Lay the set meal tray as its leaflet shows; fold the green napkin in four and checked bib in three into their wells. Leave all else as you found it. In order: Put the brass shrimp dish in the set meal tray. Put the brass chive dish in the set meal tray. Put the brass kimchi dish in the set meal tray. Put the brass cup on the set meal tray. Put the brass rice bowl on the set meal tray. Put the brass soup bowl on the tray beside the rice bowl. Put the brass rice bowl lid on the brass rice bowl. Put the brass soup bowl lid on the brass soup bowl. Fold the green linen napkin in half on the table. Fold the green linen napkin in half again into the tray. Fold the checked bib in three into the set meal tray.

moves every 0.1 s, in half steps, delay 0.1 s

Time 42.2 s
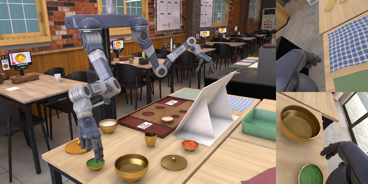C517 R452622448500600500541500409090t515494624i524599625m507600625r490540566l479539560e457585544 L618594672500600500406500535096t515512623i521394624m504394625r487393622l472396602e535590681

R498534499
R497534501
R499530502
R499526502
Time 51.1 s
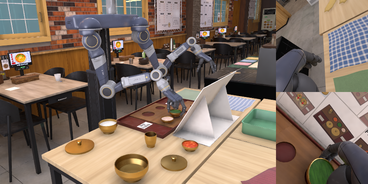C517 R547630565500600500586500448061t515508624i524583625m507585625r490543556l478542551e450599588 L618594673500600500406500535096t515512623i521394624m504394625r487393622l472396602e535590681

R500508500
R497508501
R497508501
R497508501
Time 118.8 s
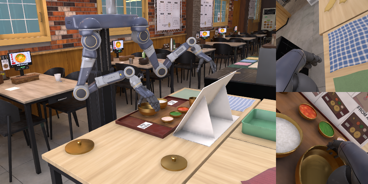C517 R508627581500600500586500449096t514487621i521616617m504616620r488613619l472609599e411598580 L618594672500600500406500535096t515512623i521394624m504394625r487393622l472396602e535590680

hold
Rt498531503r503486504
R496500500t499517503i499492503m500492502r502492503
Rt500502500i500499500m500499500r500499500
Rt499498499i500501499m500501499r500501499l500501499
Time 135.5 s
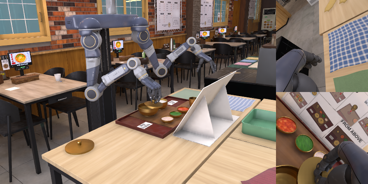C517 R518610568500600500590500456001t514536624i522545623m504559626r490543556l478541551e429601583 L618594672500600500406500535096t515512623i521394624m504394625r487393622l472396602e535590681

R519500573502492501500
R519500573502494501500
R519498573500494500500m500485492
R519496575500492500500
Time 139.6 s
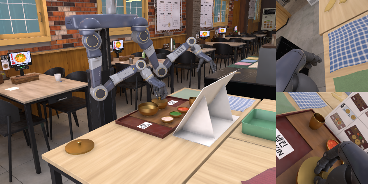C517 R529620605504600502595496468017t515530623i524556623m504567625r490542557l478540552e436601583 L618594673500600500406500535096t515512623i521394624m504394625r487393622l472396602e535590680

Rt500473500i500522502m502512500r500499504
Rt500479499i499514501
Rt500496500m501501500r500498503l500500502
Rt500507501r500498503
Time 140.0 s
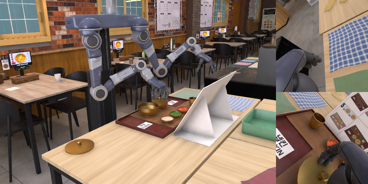C517 R528620605504600502595496468060t515503623i524578625m506579625r490541561l479539556e435601583 L618594673500600500406500535096t515512623i521394624m504394625r487393622l472396602e535590680

Rt500510501r500499503l500500502
Rt500508501i500501500r500500502l500500502
Rt500501500r500501502
Rt500509500i500496500m500496499r500501501
Rt501516498i499492499m500492498r500501498l501501498
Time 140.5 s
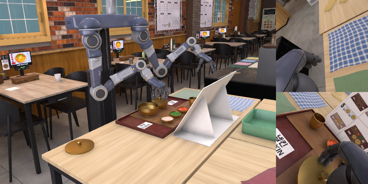C517 R528620605504600502595496468053t515511624i524579625m506579626r490540565l478539559e435601583 L618594673500600500406500535096t515512623i521394624m504394625r487393622l472396602e535590680

Rt500503500i500501500m500501500r500500501l501500501
hold
Rt499493501
Rt499494500
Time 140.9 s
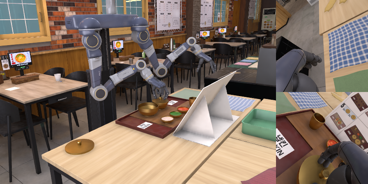C517 R529620605504600502595496468047t515517624i523578625m506579625r490540566l479539559e436601583 L618594673500600500406500535096t515512623i521394624m504394625r487393622l472396602e535590680

hold
Rt500497500
Rt500501500
hold
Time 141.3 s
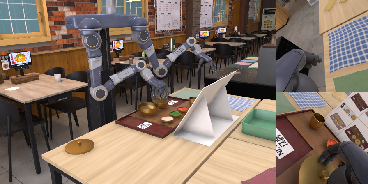C517 R528620605505600501595496468052t515512624i523579625m506580625r490540566l479539560e435601583 L618594673500600500406500535096t515512623i521394624m504394625r487393622l472396602e535590680

R498484499
R496464498
R490452484500502500500
R481450465499504502500
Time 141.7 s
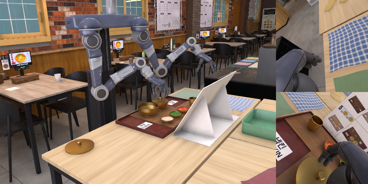C517 R528614604504600501594496467051t515514624i523579625m506580625r490540566l479539560e437601584 L618594673500600500406500535096t515512623i521394624m504394625r487393622l472396602e535590680

R472464441499508502500
R465482422498512504500
R461492412499514506500
R458494408499514506500
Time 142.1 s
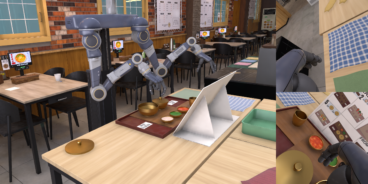C517 R521608588502600501591499460051t515514624i523579625m506580625r490540566l479539560e433601583 L618594672500600500406500535096t515512623i521394624m504394625r487393622l472396602e535590680

R453498410498516504500
R447502414499518502500
R442506416500520500500
R440508420498522499500
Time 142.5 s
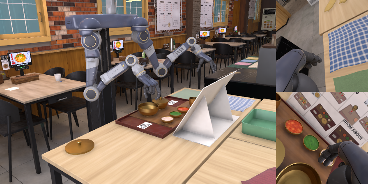C517 R510609569500600501585500448051t515514624i523579625m506580625r490540566l479539560e423601583 L618594673500600500406500535096t515512623i521394624m504394625r487393622l472396602e535590681

R440508420498522499500e450492503
R440506420500522500500e455492506
R438506419500522500500e464490512
R437504416499522502500e470490517
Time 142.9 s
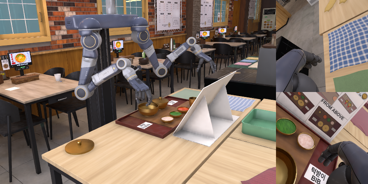C517 R497610551500600501575500434051t515514624i523579625m506580625r490540566l479539560e412599585 L618594672500600500406500535096t515512623i521394624m504394625r487393622l472396602e535590681

R437504416499522502500e482494520
R439504417500522500500
R434506423500520500500
R429508430498520499500
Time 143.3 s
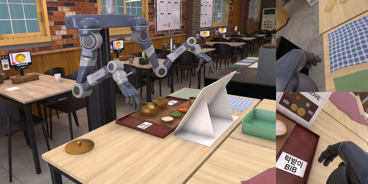C517 R484611533500600501564501423051t515514624i523579625m506580625r490540566l479539560e410598590 L618594672500600500406500535096t515512623i521394624m504394625r487393622l472396602e535590680

R426510435498522499500
R422510440500522500500
R421510442499520502500
R421510442499520502500
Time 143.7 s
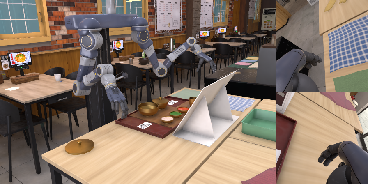C517 R468614520500600500551500414051t515514624i523579625m506580625r490540566l479539560e409597595 L618594672500600500406500535096t515512623i521394624m504394625r487393622l472396602e535590681

R419510441500520500500e515504505
R420510439500520500500
R420508439498520499500
R419504441498522499500
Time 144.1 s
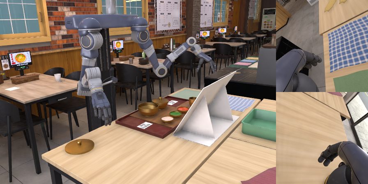C517 R450616506500600500537500407051t515514624i523579625m506580625r490540566l479539560e416599595 L618594672500600500406500535096t515512623i521394624m504394625r487393622l472396602e535590681

R419504441499520502500
R418508443499518502500
R427518453500512500500
R436524466
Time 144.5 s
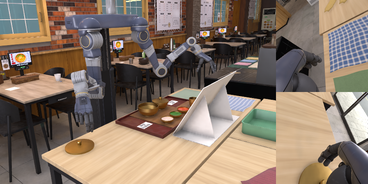C517 R434618494501600501525500403051t515514624i523579625m506580625r490540566l479539560e436601586 L618594672500600500406500535096t515512623i521394624m504394625r487393622l472396602e535590681

R449522477
R461516484
R477510492
hold
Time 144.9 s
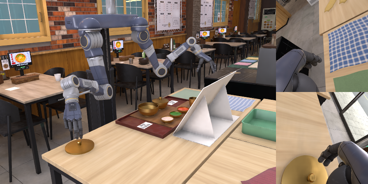C517 R425622491501600501525500403051t515514624i523579625m506580625r490540566l479539560e443600579 L618594672500600500406500535096t515512623i521394624m504394625r487393622l472396602e535590681

hold
hold
hold
hold
R499500502
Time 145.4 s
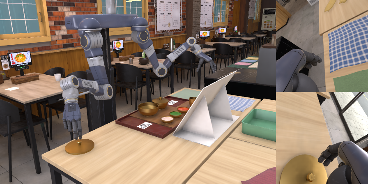C517 R425622491500600500525500403051t515514624i523579625m506580625r490540566l479539560e443600580 L618594672500600500406500535096t515512623i521394624m504394625r487393622l472396602e535590681

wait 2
R497500501
Rt500499501i499503501m500497499
Rt500492501i497511501m499484491
Rt500484501i495518501m499469473
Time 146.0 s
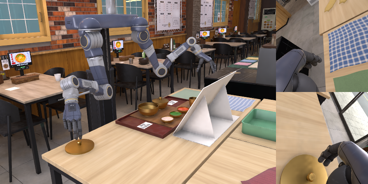C517 R426622491500600500525500403052t515513625i523581626m506578625r490540566l479539560e443600580 L618594672500600500406500535096t515512623i521394624m504394625r487393622l472396602e535590681

Rt501480499i494518499m500468457
Rt501483498i495515497m501481464
Rt500489497m501494476
Ri498505498
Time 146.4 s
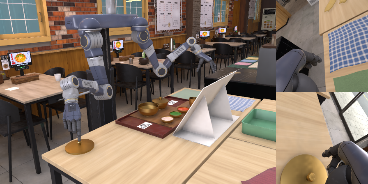C517 R425622491500600500525500403066t515492624i516602625m506544582r490540566l479539560e443600580 L618594672500600500406500535096t515512623i521394624m504394625r487393622l472396602e535590681

Rt500497499m500500495
hold
Rt500510502i500496501
R500504500t500518502i500488501
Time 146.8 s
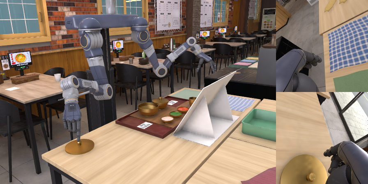C517 R425622491500600500525500403069t515489623i515603625m506544574r490540566l479539560e443600580 L618594672500600500406500535096t515512623i521394624m504394625r487393622l472396602e535590681

R500508500i500488500
R500512500t500512500i500492499
R500514500t500511499i500491499
R501516498t500511500i500487500
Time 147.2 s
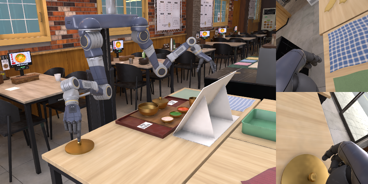C517 R426625491500600500525500403043t515508624i515589625m506544574r490540566l479539560e441601582 L618594672500600500406500535096t515512623i521394624m504394625r487393622l472396602e535590681

R501516498t500506500i500488500
R502514501t500504500i500495500
R502512501t500498500
R500510500t500505500i500495500m500500499r500500499l500500499
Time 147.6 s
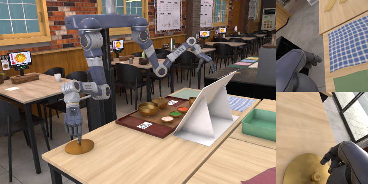C517 R427628490500600500525500403031t515515624i515578625m506544574r490540566l479539560e438601584 L618594672500600500406500535096t515512623i521394624m504394625r487393622l472396602e535590681

R500506500t500501500i500498500m501500500r500501500l500500499
Rt500506500i500494500m500500499r500500499
Rt500499500i500501500m500500501r500500501l500500501
R497500501t500499500
hold
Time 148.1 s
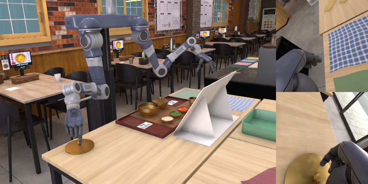C517 R427629490500600500525500403028t515517624i515576625m506543575r490540567l479539560e438601584 L618594672500600500406500535096t515512623i521394624m504394625r487393622l472396602e535590681

hold
Rr500500499
hold
R496504500
R495510502
R495512502
R496510500
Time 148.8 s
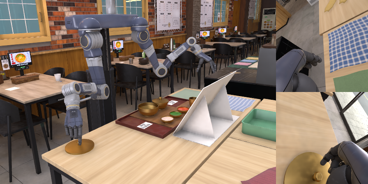C517 R426630491500600500525500403029t515517624i515576625m506544575r490540566l479539560e436601585 L618594672500600500406500535096t515512623i521394624m504394625r487393622l472396602e535590681

R496510500
R497510501
R499510502
hold
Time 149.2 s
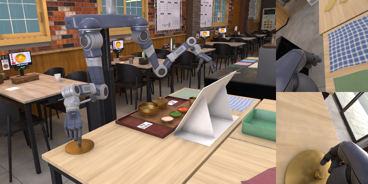C517 R426632491500600500525500403029t515517624i515576625m506544575r490540566l479539560e435601586 L618594672500600500406500535096t515512623i521394624m504394625r487393622l472396602e535590681

R497502501
R498500499
hold
hold
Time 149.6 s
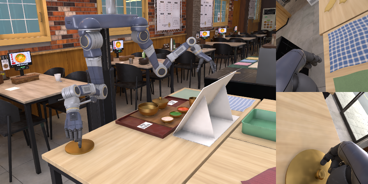C517 R426633490500600500525500403029t515517624i515576625m506544575r490540566l479539560e435601586 L618594672500600500406500535096t515512623i521394624m504394625r487393622l472396602e535590681

Rt500505500i500496500
hold
Rt500505500i500496500
Rt500504500i500496500
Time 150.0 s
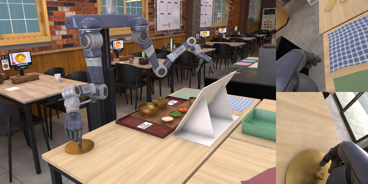C517 R426633490500600500525500403022t515521624i515573625m506543575r490540566l479539560e435601586 L618594672500600500406500535096t515512623i521394624m504394625r487393622l472396602e535590681

Rt500504500i500496500
Rt500504500i500496500
Rt500504500i500496500
Rt500505500i500496500
Rt500505500i500496500
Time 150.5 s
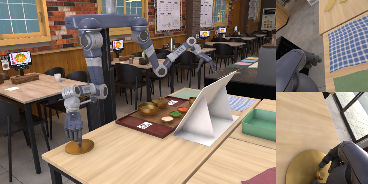C517 R426633490500600500525500403015t515526625i516568625m506543575r490540566l479539560e435601586 L618594672500600500406500535096t515512623i521394624m504394625r487393622l472396602e535590681

Rt500505500i500496500
Rt500504500i500496500
Rt499500500i500495500
Rt500499500i500495500
